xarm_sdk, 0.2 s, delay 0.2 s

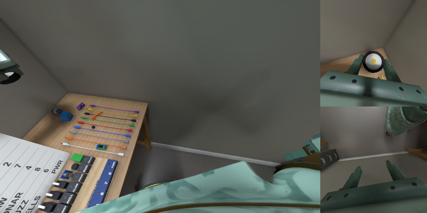R 102 -504 145, 0 0 -100, 30 95 0, 71. L 563 427 312, 57 42 -70, 59 -81 0, 57. Base. Camera 131 -18 537, 60 -15 -78, -24 -97 0
right.set_servo_cartesian([102.1, -503.8, 144.7, 179.8, 0.2, 162.5])
right.set_gripper_position(549)
left.set_servo_cartesian([563.4, 427.3, 312.0, 179.7, -45.2, 36.6])
left.set_gripper_position(439)
base.move(0.0, 0.0, 0.0)

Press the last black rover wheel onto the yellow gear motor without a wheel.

right.set_servo_cartesian([102.7, -504.1, 144.6, 179.9, 0.1, 162.5])
left.set_servo_cartesian([556.0, 426.8, 312.5, 180.1, -45.0, 36.5])
left.set_gripper_position(369)
